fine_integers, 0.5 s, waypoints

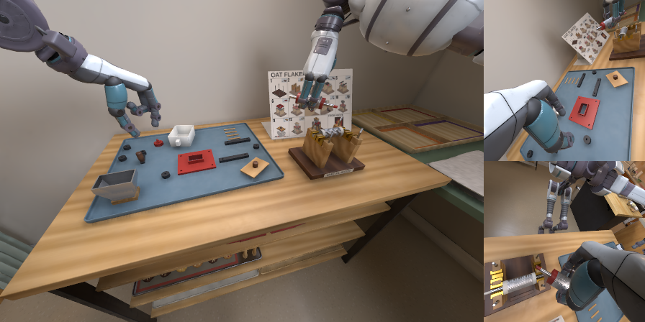R 764 -288 233, 31 -15 -94, -73 59 -34, 28, tips 22 35 153, 31 83 155, 6 84 154. L 688 208 206, 0 0 -100, -86 50 0, 25, tips 21 -27 153, 22 -89 155, 9 -54 93. Camera 264 -9 401, 78 -8 -62, -11 -99 0
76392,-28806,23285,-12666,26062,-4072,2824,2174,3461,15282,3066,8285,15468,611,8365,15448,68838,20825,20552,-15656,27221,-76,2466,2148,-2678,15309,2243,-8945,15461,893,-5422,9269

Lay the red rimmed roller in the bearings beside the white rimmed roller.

70926,-36388,22261,-16955,19697,-6592,1394,2532,6721,14092,2967,6075,14760,640,7231,15029,68724,20849,20467,-15661,27225,-65,2450,2162,-2654,15307,2160,-8900,15433,892,-5427,9284
